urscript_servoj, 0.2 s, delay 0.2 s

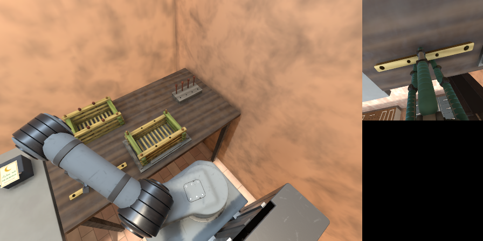R joints -73 48 60 103 -5 19 -9, 440 304 16, 0 0 -100, 49 -87 0, 47. Torso joints 856. Base. Camera -1 125 861, 48 -35 -80, -59 -80 0
servoj([-1.2741, 0.8424, 1.0549, 1.7966, -0.0865, 0.3360, -0.1643])
rq_move(161)
set_torso([0.856])
set_base([0.000, 0.000, 0.0000])

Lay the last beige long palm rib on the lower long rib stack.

rq_move(254)
